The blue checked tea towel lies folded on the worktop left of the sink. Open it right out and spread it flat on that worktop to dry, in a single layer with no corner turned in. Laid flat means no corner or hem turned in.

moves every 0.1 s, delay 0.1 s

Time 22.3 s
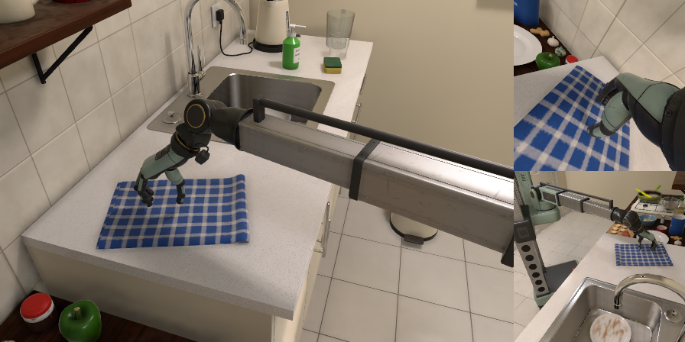C537 R446651427499600500400498494050t515512624i521577625m504577625r488578622e495600419

R479499480500507500500t500499500i500499500m500499500
R479499480500506499500t500499500
R478499480501506500500t499500501
R479499480501507500500t500502500
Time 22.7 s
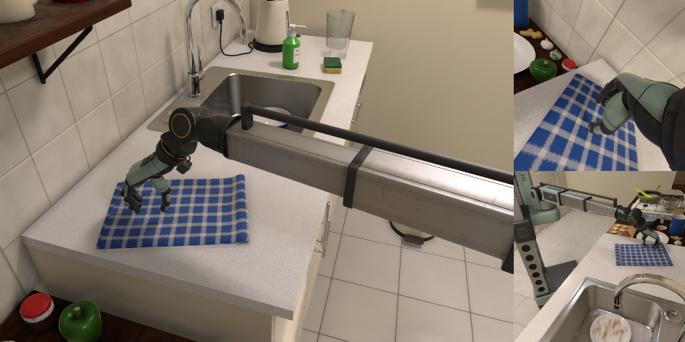C537 R439651421499600499400499501044t515516624i521575625m504576625r488576622e489600412

R479499479500507500500
R479499480500507500500
R479499480500507500500
R479500480500506500500
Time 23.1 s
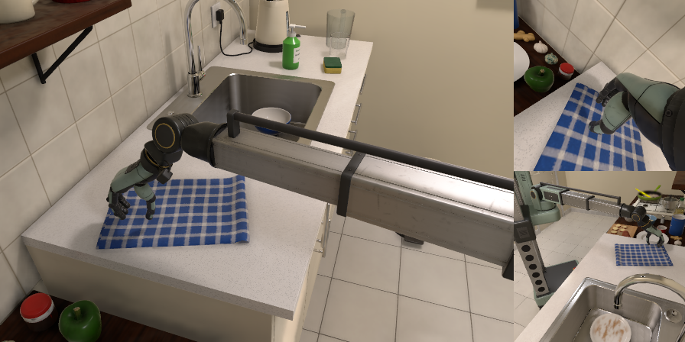C537 R433651415499600500400499508042t515518624i521575625m504576625r488576622e484600405

R480501481500506500500
R482503483500505500500
R486508486500504500500
R490512491500503500500
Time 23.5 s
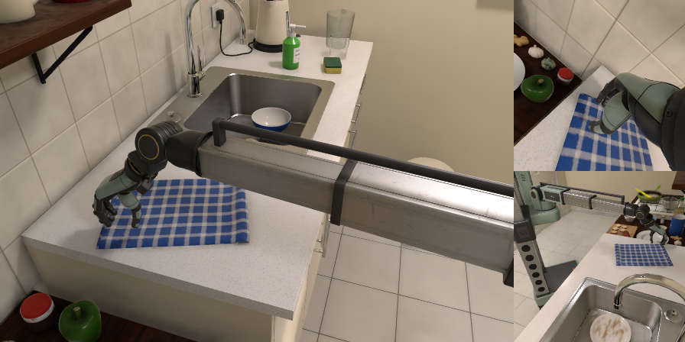C537 R427652409499600500401499515042t515518624i521575625m504576625r488576622e478600398

R494515494
R497516497
R499514498
R500510499
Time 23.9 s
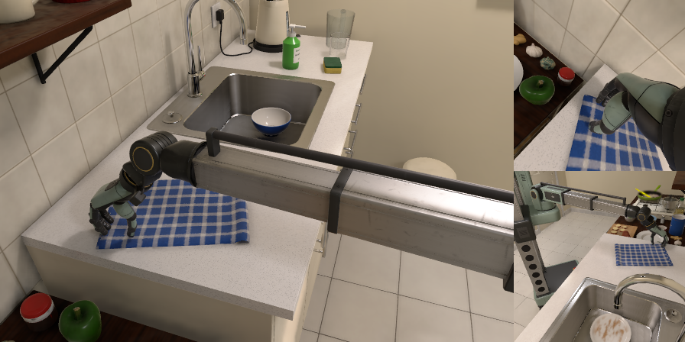C537 R425656408499600500401499517042t515518624i521575625m504576625r488576622e476604396

hold
R500503499
hold
Rm499499500
hold
Rm499499501
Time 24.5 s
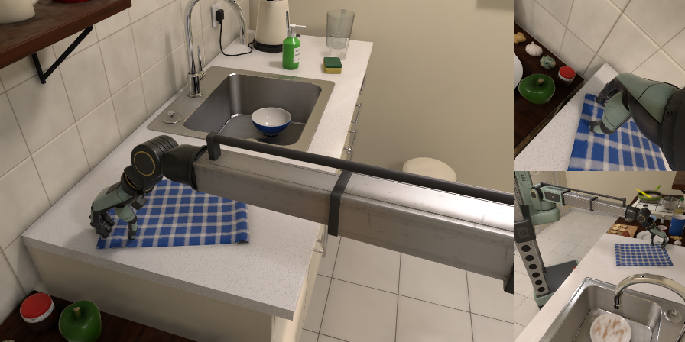C537 R425658408499600500401499517042t515518624i521575625m504575625r488576622e476606396

Rt500502500i500498500r500498500
Rt500505500i500495500m500496500r500495500
R499502500m500495500r500495500
R498502500t500505500i501495500m500495500r500495500
Rt500504500i501495500m500495500r500495500
R498502500t500504500i500495500m500495500r500495500
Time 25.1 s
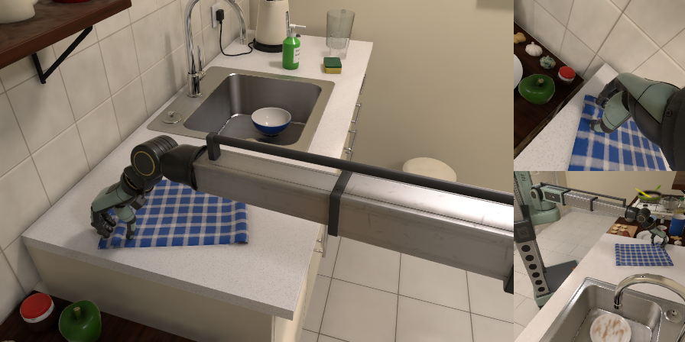C537 R425658408499600500401499517034t515522624i521571625m504571625r488571622e476606396

R498502499t500505500i500495500m500495500r500495500
Rt500505500i500495500m500495500r500495500
R498502499t500505500i500495500m500495500r500495500
R498502500t500506500i500495500m500495500r500495500
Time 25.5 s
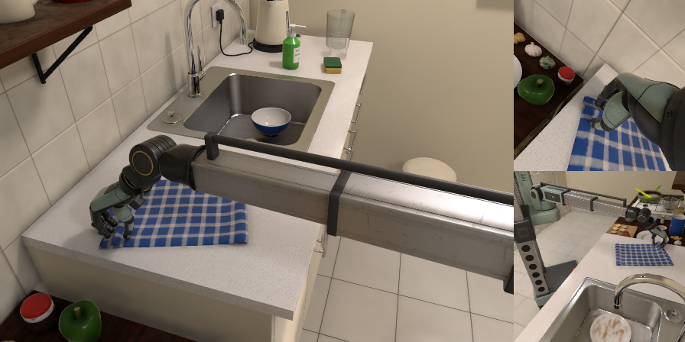C537 R424658408499600500401499517025t515526625i521565625m504566625r488565622e475606396

R498502500t500506500i500495500m500495500r500495500
R498502500500500500500t500506500i500495500m500495500r500495500
Rt500507499i500494500m500495500r500494500
R498502500t500508499i500494500m500495500r500494500
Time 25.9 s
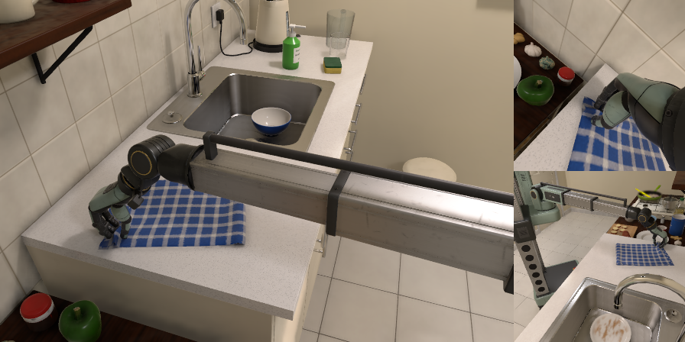C537 R423658408499600500401499517016t515530625i521561626m504561625r488559622e474606396

Rt501508499i500493499m500495500r500494500
R498503500i500493500m500495500r500494499
R498503500501500500500t501506500i500493499m500495500r500494499
Rt501502499i500493498m500494499r500495499
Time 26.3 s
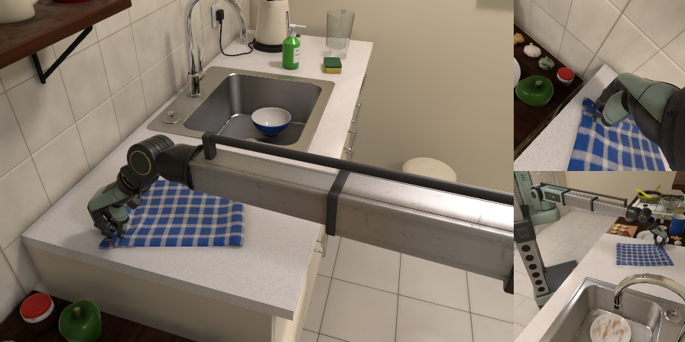C537 R423657408498600500401498517005t514535625i521555626m504555626r487552622e474606396

R498503500i500493498m500494499
R498503500500500500500i500497499m500494499r500498500
Rt502520495i499492497m501497498
Rt504533488i498485493m501494496
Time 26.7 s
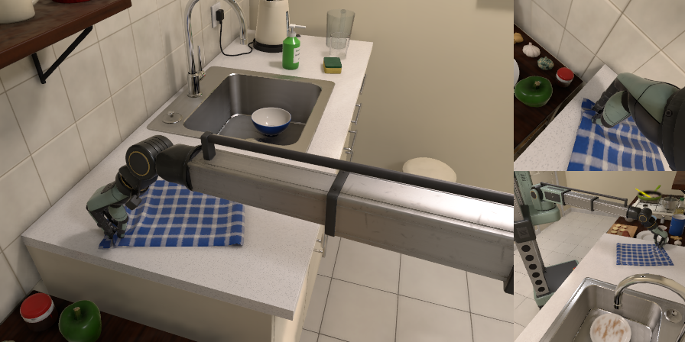C537 R422657408498600501401498517003t514532625i521549625m504550626r487548621e473606396

Rt506543481i497479490m501492494
R501500500t506541480m501490494
R503497501
R508491503
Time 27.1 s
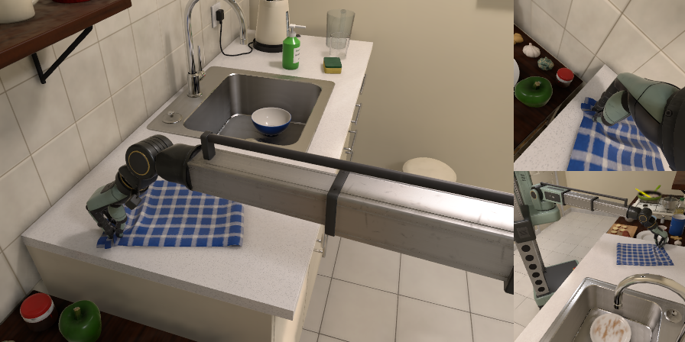C537 R422657408498600500401498517000t513535625i522549625m504551625r487548622e473606396

R514485505500501500500
R521480509
R526478513500502500500
R530482518500502500500
